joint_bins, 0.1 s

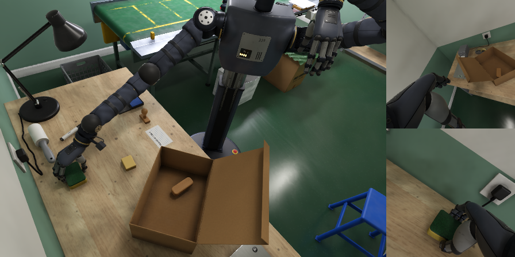R joints 48 37 -12 27 29 -34 18, 670 -629 25, 20 1 -98, 75 -65 15, 58, tips 15 10 125, 21 84 126, 4 82 126, -12 82 122, -28 80 110. L joints 131 33 -80 105 97 -101 73, 437 86 540, 0 0 -100, -100 0 0, 96, tips 15 12 123, 21 -106 124, 4 -106 125, -13 -107 122, -28 -104 102. Torso joints 830. Camera 1073 -217 870, -66 2 -75, -12 99 13

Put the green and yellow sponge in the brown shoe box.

125 130 129 138 126 122 133 134 128 125 128 128 128 128 128 127 128 128 128 127 128 128 128 128 128 128 128 128 128 128 255 128 128 128 128 128 128 128 128 128 128 128 128 128 128 128 128
